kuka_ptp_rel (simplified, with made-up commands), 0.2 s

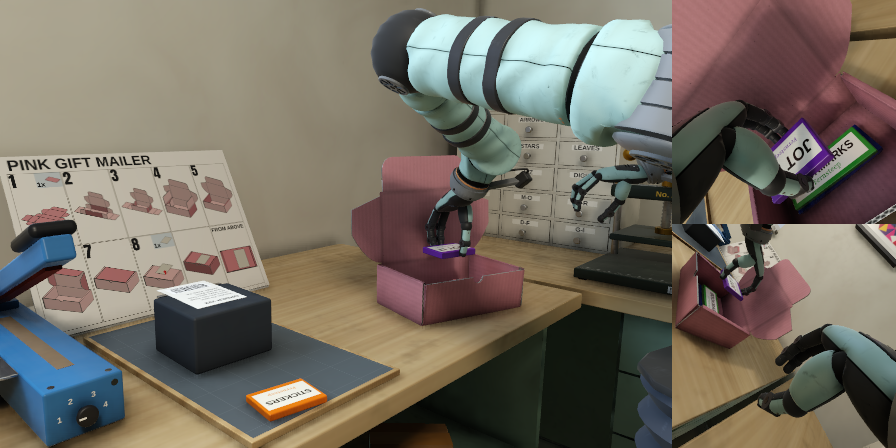R joints 99 94 -107 118 -19 3 103, 525 -250 960, 37 22 -90, 58 70 42, 36, tips 13 15 105, 18 63 106, 4 63 105. L joints 109 40 -102 94 81 -69 111, 585 40 908, 0 0 -100, -100 -1 0, 49, tips 13 -9 105, 18 -70 105, 3 -71 106. Torso joints 206. Base. Camera -162 688 1118, 86 -48 -17, -49 -87 1

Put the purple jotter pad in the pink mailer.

R: PTP_REL {A1 0.14, A2 -0.04, A3 -0.14, A4 0.02, A5 0.00, A6 -0.06, A7 0.05}
R: GRIP(35.7)
L: PTP_REL {A1 -0.47, A2 -5.49, A3 0.80, A4 -4.98, A5 0.92, A6 -0.72, A7 0.15}
L: GRIP(34.3)
